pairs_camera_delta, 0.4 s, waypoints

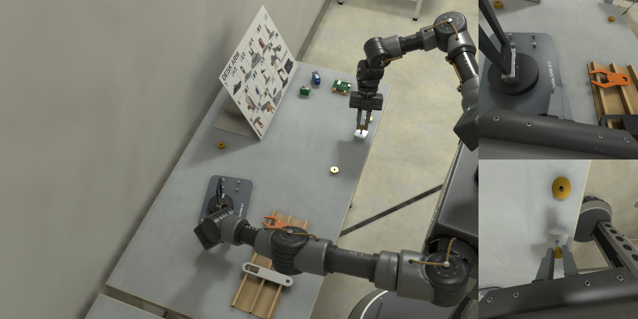R 437 -119 2115, -4 89 45, 99 10 -12, 16. L -3 203 1924, 40 -7 91, 85 41 -34, 0. Base. Camera 1657, -3 -62 -78

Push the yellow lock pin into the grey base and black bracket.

R: position x=-33 y=+4 z=-43 rotation rx=+3.5 ry=-18.2 rz=-5.2 grip=-16 | L: position x=+2 y=+15 z=+17 rotation rx=-2.1 ry=+0.0 rz=-0.1 | base forward=+0 left=+0 turn_left=+0.0
